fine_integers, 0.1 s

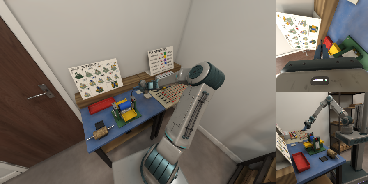R 619 -71 1017, 64 60 -48, -33 -35 -88, 4. Base. Camera 3 122 1544, 71 -25 -66, -33 -94 0
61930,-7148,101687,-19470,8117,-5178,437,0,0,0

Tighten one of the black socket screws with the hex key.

62152,-7045,101784,-19666,7609,-4630,0,-8,0,-6
